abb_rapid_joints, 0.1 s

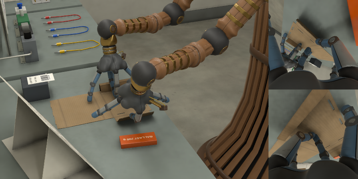R joints 15 32 -42 77 33 -94 -62, 717 -39 19, 0 24 -97, 0 97 24, 0, tips 0 -4 177, 116 0 176, 0 8 180, -115 0 177. L joints -26 36 58 78 3 -115 -112, 717 182 64, 0 -60 -80, 0 80 -60, 29, tips 0 24 179, 145 0 158, 0 -24 179, -143 0 161. Torso joints 463. Base. Camera 1083 1423 847, -26 -84 -47, -95 32 -4
T_ROB_R: MoveAbsJ [14.7,31.6,-41.9,76.9,33.3,-94.1,-61.5], vmax, fine, tool0;
T_ROB_R: g_MoveTo 0.0;
T_ROB_R: Set_thumb [0.0,-3.9,176.9];
T_ROB_R: Set_index [115.8,-0.1,176.4];
T_ROB_R: Set_middle [0.2,8.4,179.7];
T_ROB_R: Set_ring [-115.4,-0.1,177.1];
T_ROB_L: MoveAbsJ [-25.6,36.3,58.3,77.8,3.4,-114.5,-111.8], vmax, fine, tool0;
T_ROB_L: g_MoveTo 28.7;
T_ROB_L: Set_thumb [0.0,23.9,178.8];
T_ROB_L: Set_index [145.3,0.0,158.0];
T_ROB_L: Set_middle [0.1,-24.5,178.7];
T_ROB_L: Set_ring [-142.7,0.0,160.6];
Set_torso [462.9];
Set_base [0.0,0.0,0.0];

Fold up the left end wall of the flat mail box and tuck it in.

T_ROB_R: MoveAbsJ [14.5,31.5,-42.0,75.9,33.3,-93.2,-61.8], vmax, fine, tool0;
T_ROB_R: g_MoveTo 0.6;
T_ROB_R: Set_thumb [0.0,15.2,163.7];
T_ROB_R: Set_index [115.4,-0.1,176.6];
T_ROB_R: Set_middle [0.1,-25.8,154.9];
T_ROB_R: Set_ring [-115.3,-0.1,177.2];
T_ROB_L: MoveAbsJ [-28.0,35.9,57.3,80.2,2.4,-114.3,-109.6], vmax, fine, tool0;
T_ROB_L: g_MoveTo 27.9;
T_ROB_L: Set_thumb [0.0,23.4,178.0];
T_ROB_L: Set_index [145.5,0.0,157.7];
T_ROB_L: Set_middle [0.1,-24.6,178.7];
T_ROB_L: Set_ring [-147.1,0.0,156.2];
Set_torso [462.1];
